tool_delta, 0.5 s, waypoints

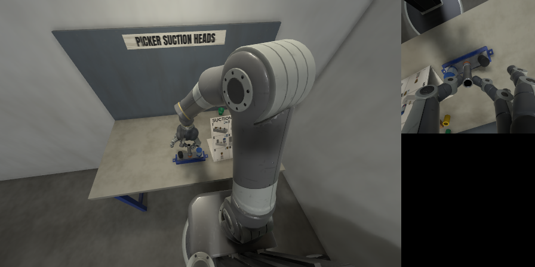R -70 658 434, -3 100 1, -95 -4 30, 18, tips 0 -23 175, 30 94 176, 0 19 178, -30 94 176. Base. Head -7 52. Camera 820, 0 78 62, 100 0 0

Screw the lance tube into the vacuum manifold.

R500501501500497612485t500509497i500500500m500486494r500500500 B500500500
